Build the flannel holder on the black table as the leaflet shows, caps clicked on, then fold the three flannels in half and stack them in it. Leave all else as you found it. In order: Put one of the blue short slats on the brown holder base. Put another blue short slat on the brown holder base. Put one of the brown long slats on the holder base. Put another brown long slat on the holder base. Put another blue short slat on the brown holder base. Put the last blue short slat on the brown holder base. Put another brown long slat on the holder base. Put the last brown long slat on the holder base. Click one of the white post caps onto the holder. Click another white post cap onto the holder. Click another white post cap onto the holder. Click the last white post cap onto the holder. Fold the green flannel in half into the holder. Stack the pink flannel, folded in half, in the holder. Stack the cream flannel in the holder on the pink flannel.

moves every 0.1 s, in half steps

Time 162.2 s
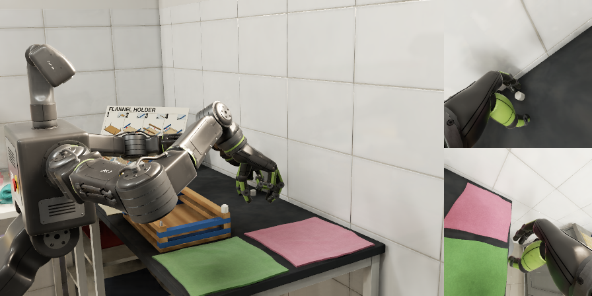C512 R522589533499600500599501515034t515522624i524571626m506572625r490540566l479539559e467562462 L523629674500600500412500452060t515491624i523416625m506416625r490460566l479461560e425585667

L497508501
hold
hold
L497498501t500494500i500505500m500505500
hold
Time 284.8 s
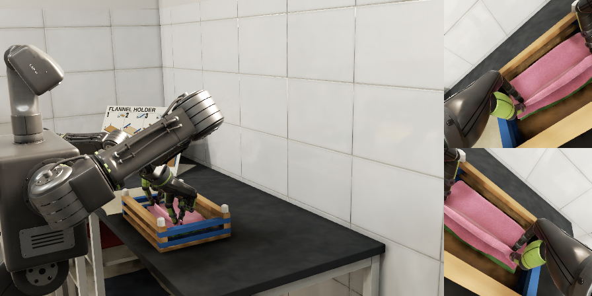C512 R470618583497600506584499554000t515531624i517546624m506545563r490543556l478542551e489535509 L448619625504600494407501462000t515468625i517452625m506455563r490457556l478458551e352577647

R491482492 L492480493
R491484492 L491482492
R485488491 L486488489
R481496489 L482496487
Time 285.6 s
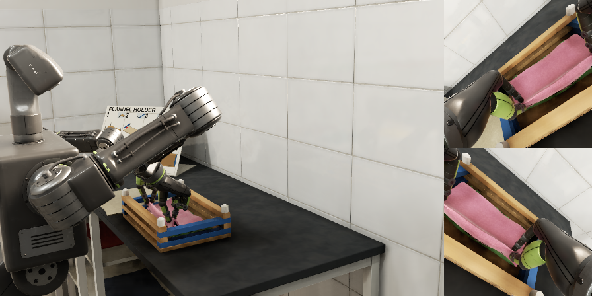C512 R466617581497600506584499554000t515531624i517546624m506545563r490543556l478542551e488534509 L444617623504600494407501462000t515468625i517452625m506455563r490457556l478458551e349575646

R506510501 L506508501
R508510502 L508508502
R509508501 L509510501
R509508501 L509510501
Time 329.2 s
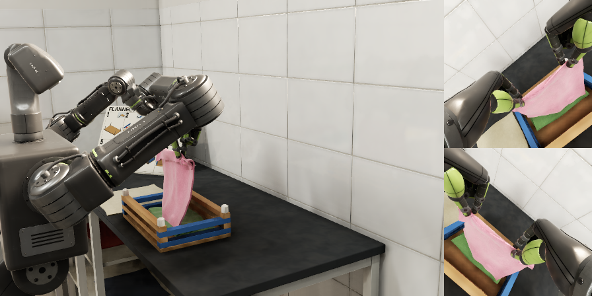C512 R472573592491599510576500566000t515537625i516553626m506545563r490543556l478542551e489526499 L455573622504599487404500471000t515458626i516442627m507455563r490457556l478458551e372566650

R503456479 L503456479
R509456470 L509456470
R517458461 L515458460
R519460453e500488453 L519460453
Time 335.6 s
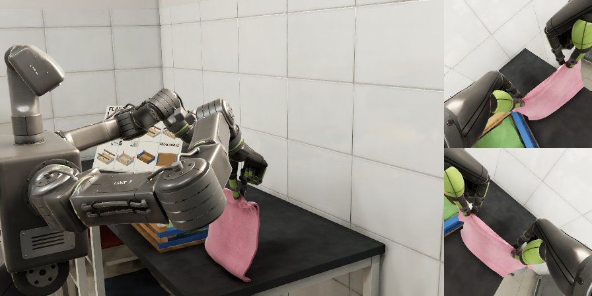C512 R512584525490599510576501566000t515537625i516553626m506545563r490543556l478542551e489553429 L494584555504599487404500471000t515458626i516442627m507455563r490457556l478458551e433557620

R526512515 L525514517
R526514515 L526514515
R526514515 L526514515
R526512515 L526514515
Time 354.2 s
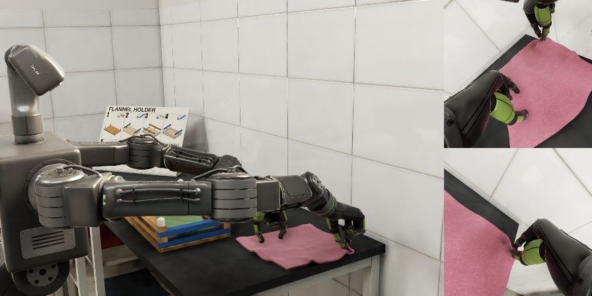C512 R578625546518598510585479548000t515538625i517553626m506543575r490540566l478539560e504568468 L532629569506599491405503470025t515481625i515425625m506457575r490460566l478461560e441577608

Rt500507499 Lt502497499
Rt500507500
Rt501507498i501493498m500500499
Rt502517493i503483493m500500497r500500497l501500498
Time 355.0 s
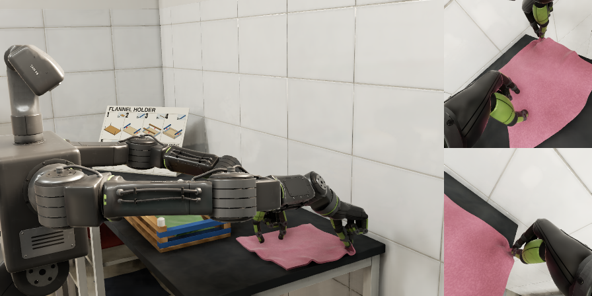C512 R581625547518598510585479548000t515541625i517549625m506543570r490540563l479539557e505568471 L532630569506599491405503470025t515481624i515426626m506457574r490460566l478461560e441577608

R533500511m500500497r500500497l500500498
R528502508t503528488m500500497r500500497l500500498 L499512502
R520500505501500498500m500500497l500500498
R515500502i505474486m500500497r500501497l500501498 Li500500499
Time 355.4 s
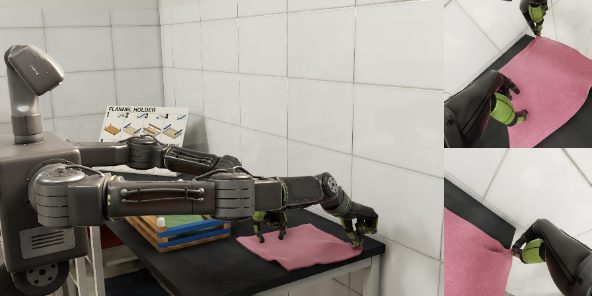C512 R587626548518598510585479548000t515541625i517550625m506543567r490540559l479539554e505571478 L533630569506599491405503470025t515481624i515426626m506457574r490460566l478461560e441577608

R515500502502500497500m500500497l500501498
R515502502m500501498 Lt502496500
R515500502m500501498r500501499l500501499
R517498503501500498500m500501499l500501499
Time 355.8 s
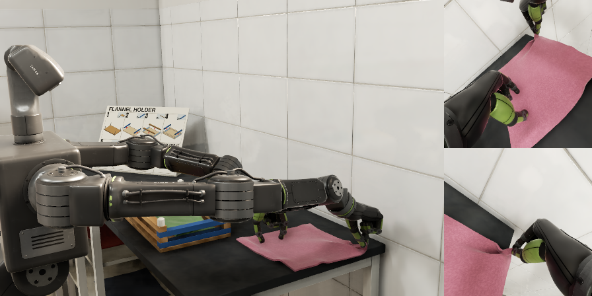C512 R591626549519597511585478548000t514541625i517550625m506544564r490541557l478540552e504573482 L533630569505599491405502470025t515481624i515426625m506457575r490460566l478461560e441577608

R515500502502500497500m500501499r500501499
R508500502r499501499l500501499 Li500500501
R503498499r499501499
Rr500501499
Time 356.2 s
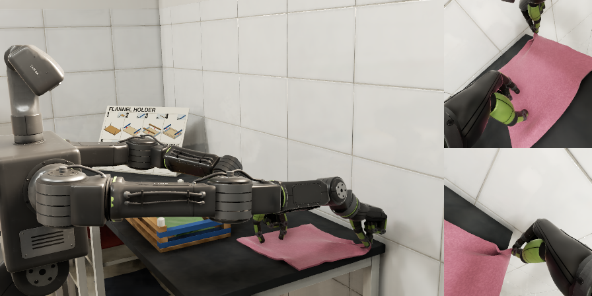C512 R593626549521597512585476547000t514541625i517550625m506545563r490542556l478542551e504574485 L533630569505599491405502470024t515481624i515426626m506457574r490460566l478461560e441577608

hold
R500498500r500501500
R504498498 L497514501
R507498497501500498500 Li499500500
R507498497
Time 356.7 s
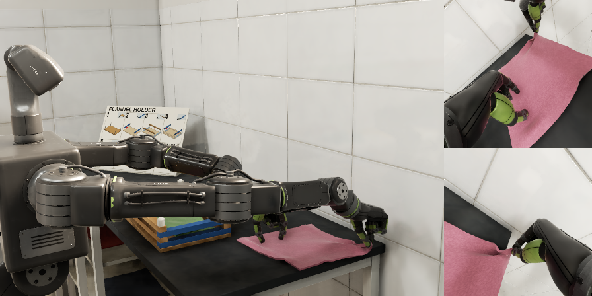C512 R594626549521597513585476547000t514541625i517550625m506545563r490543556l478542551e504574486 L533630569506599491405503470024t515480624i515426626m506457574r490460566l478461560e441577608

R509500496499500497500 L497516501t501497501
R509500496500502496500
R509500494
R509500494501500498500
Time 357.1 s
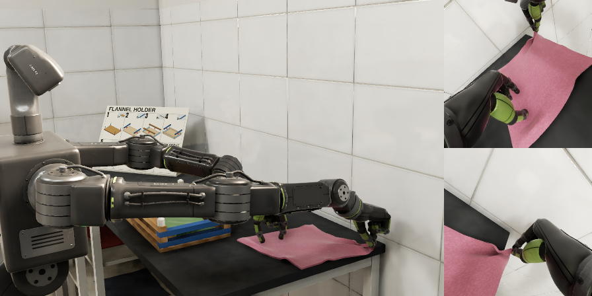C512 R596626548523596513584474547000t515541625i517550625m506545563r490543556l478542551e503575487 L533630569506599490405503470024t515480625i515425626m506457574r490460566l478461560e441577608

R509500494501500498500
R507500497 Lt501498500i500501500
hold
hold
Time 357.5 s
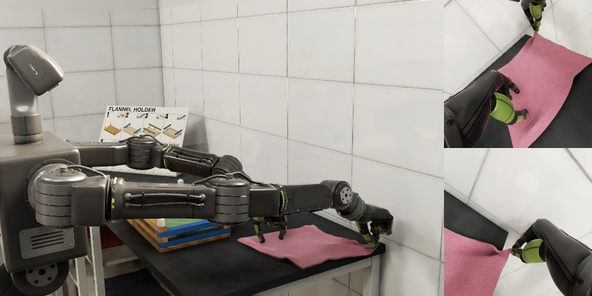C512 R597627548523596514584473547000t515541625i517550625m506545563r490543556l478542551e503576488 L533630569505599490405502470024t515480625i515425626m506457574r490460566l478461560e441577608

L496516502t501498499
hold
R499492497 L493516503t501499499
R499486497499500497500 L489516503t501499500
R498482496 L485516502i500502499
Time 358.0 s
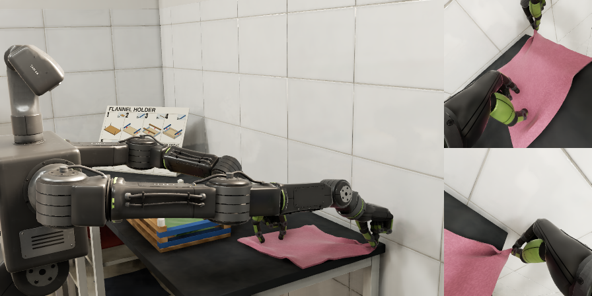C512 R597626548524596514584473547000t515541625i517550625m506545563r490543556l478542551e503575487 L532630569506599490404503471023t516479624i515424626m506457575r490460566l478461560e441577608

R498482496 L484516504
R498482496 L482516503t499503501
R497484498501500498500 L482514503t498505501i500504499
R497482498 L482514503t497508502i500504500
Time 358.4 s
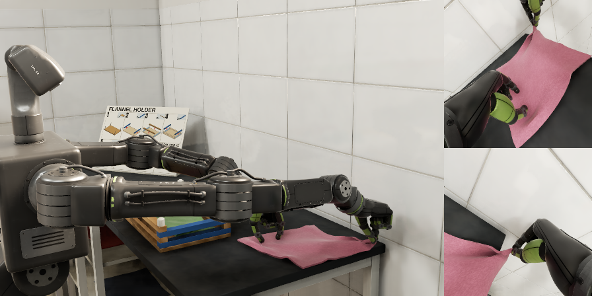C512 R596623548524596514584472547000t515541625i517550625m506545563r490543556l478542551e504573484 L530630569507599491405503470017t519472623i515424625m506457575r490460566l478461560e439577611

R497482498 L482514503t496511502
R496482495 L479514504t494514502i500504500
R495482497 L477514503t493517503
R497480498 L477514503t493519502i500506499
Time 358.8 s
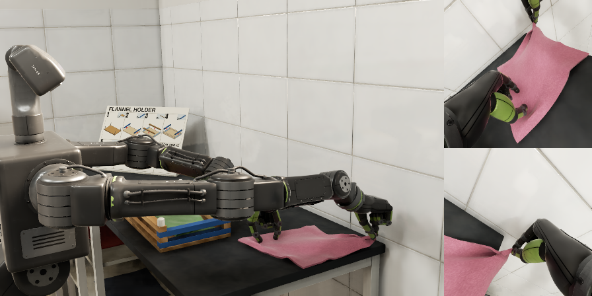C512 R596620548524596514584472547000t515541625i517550625m506545563r490543556l478542551e504571483 L528630569507599491405504470015t519470623i515424625m506457575r490460566l478461560e438577612

R497482498499500497500 L479516504t492521502i500506500
R497488498 L482516503t491524502i500505500
Lt490527501
Lt490529501
L486516503t489530500
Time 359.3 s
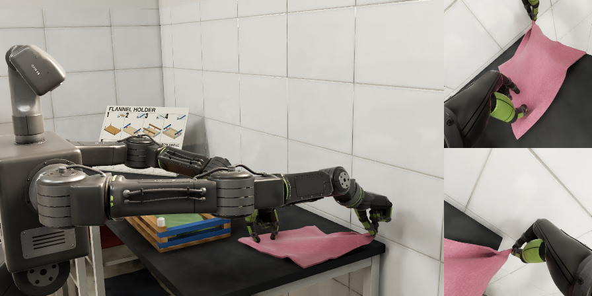C512 R596618548525596514583471547000t515541625i517550625m506545563r490543556l478542551e504570482 L527630569508599491405504470015t518472623i515426626m506457574r490460566l478461560e438578613

Lt489531500
R497496498 Lt489532499
R493502500501502498500 L486516503t489532499
R489512503 L488514504t489533499i500501500
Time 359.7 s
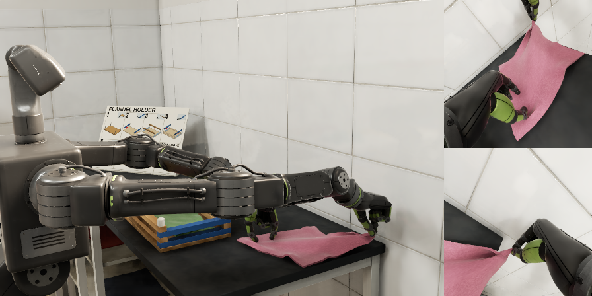C512 R595618548525596515584471546000t515541625i517550625m506545563r490543556l478542551e504570481 L527630570507599490405504470018t516476623i515429625m506457574r490460566l478461560e438577614

R486518503502500497500 L489514503t489532499i499499500
R486518503 L489512503t489531498i499498500
R486518503500500496500 Lt490529497i499497500
R484520504 L490512501t491525497i500497500
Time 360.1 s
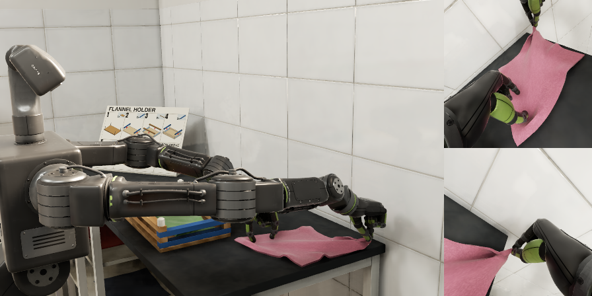C512 R593623549527595516583469546000t515541625i517550625m506545563r490543556l478542551e504572479 L527629570507599490405504470027t514484625i515428625m506457575r490460566l478461560e438577613

R484520504e498502496 Lt492521497
R485518505502500497500 L491508499t493517498
R485518505 L493508500t495513498
R485520505501500498500 L493506500t496509498
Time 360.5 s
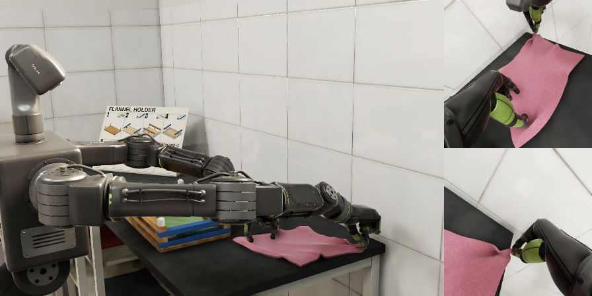C512 R591627550529594516582467546000t515541625i517550625m506545563r490543556l478542551e504572477 L527629570506599491405503470032t512489624i515426625m506457575r490460566l478461560e438577613

R488510504 Lt497506498
Lt498503499
R493504503 L495504501t499501499
Lt499500500
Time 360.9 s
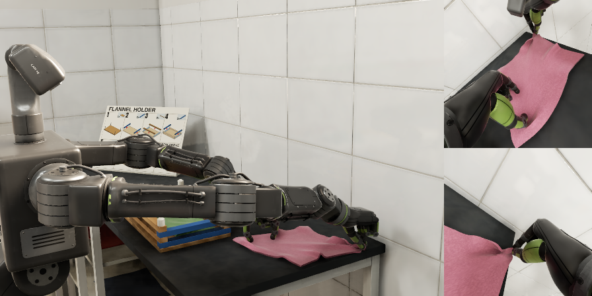C512 R590628550529594517582466546000t514541625i517550625m506545563r490543556l478542551e504573477 L527630570506599491405503470032t512488622i515425625m506457575r490460566l478461560e438577613

L496500502500502500500t500499500
L504488505503506495500t501497500
L514474508506510490500t501496501e501484503
L522470511507510488500t502496501
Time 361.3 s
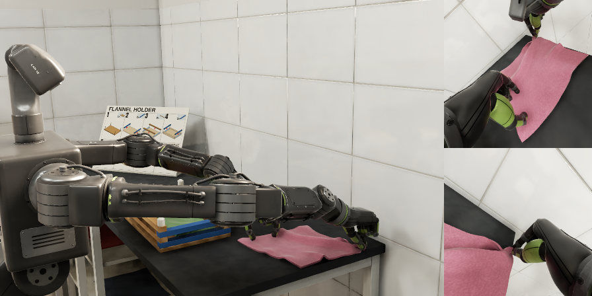C512 R590628551529594517582466546000t514542625i517550625m506545563r490543556l478542551e504573477 L529628571509599493404507474029t513485622i515425625m506457575r490460566l478461560e438576613

L528474512507510488500t502496502
L537484516507512488500
L547490519508512486500
L552496522508512486500
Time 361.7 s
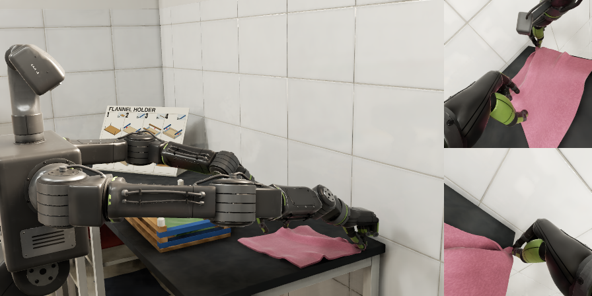C512 R590628550529594517582466546000t514542625i517550625m506545563r490543556l478542551e504573477 L537624574517598498403517483025t515481624i515425625m506457575r490460566l478461560e439575612

L557498525508512486500
L556498527508510486500
L554500526506510487500
L549508523502506492500
